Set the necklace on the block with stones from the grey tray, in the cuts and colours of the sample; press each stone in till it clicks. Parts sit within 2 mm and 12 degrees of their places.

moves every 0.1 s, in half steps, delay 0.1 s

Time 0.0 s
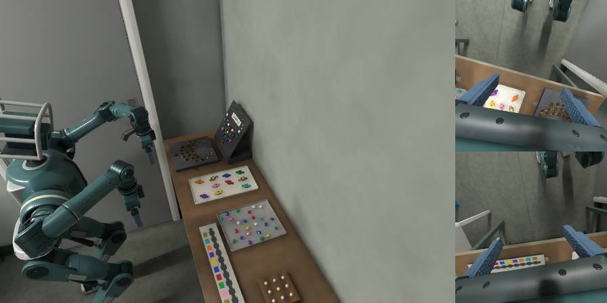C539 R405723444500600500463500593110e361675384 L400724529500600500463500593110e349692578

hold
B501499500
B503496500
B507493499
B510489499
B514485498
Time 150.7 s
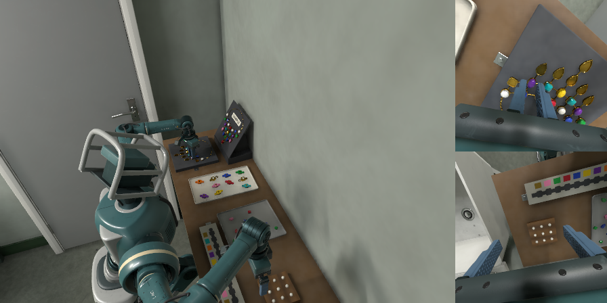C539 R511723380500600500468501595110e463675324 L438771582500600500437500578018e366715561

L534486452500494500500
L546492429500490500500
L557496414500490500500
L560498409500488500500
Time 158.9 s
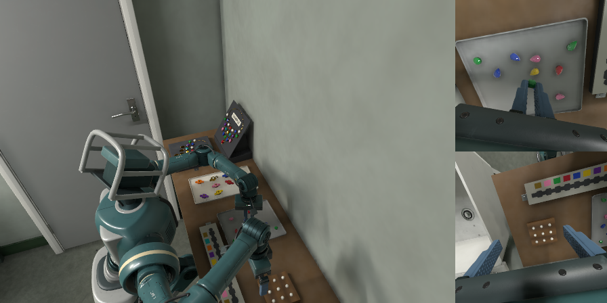C539 R511723380500600500468500595110e463675324 L509768471501600499400501502013e463724527

L440500594501450501500e432514583
L442502593500452500500
L442502596500452503500
L442500596500450503500
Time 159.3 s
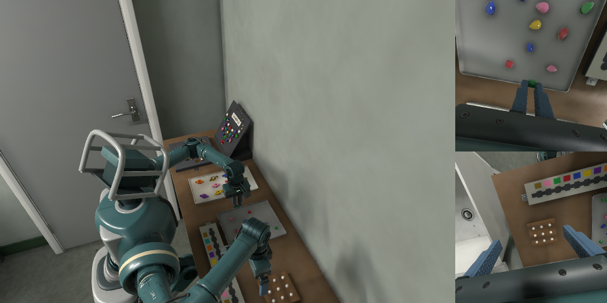C539 R511724380500600500468500595110e463675324 L496768491501600500406501467013e449726545

L442502596500450503500
L443500594500452500500
L443500591500452500500
L443500591501452501500
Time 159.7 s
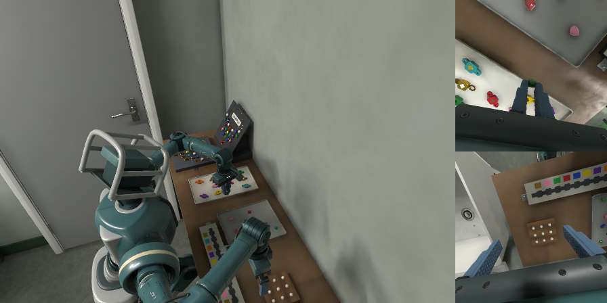C539 R511723380500600500468500595110e463675324 L484768511500600500424500435013e430726558

L443500591501452501500
L443502594500452500500
L443500594500452500500
L442500596500452500500
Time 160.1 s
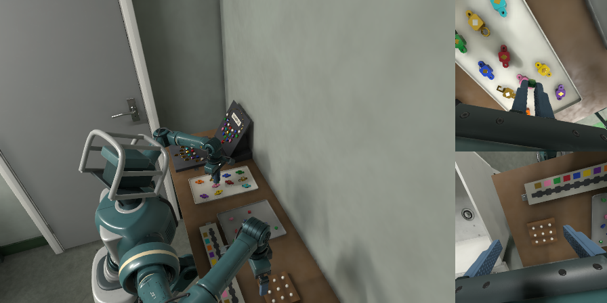C539 R511723380500600500468500595110e463675324 L471768533500600500454500411013e404724566

L442500596500452500500
L443500594500452500500
L443500591500452503500
L443500594500452500500
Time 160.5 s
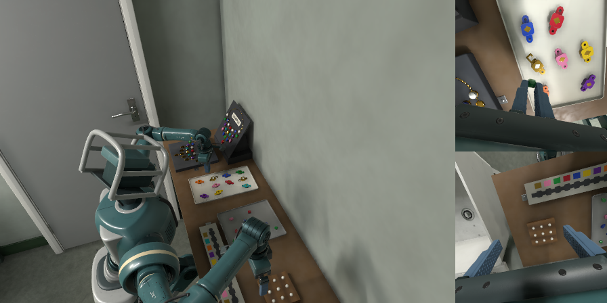C539 R511723380500600500468500595110e463675324 L459768553500600500488500401013e385721566

L443500594500452500500
L443502591500454500500
L451502582500458500500
L463502560501468501500
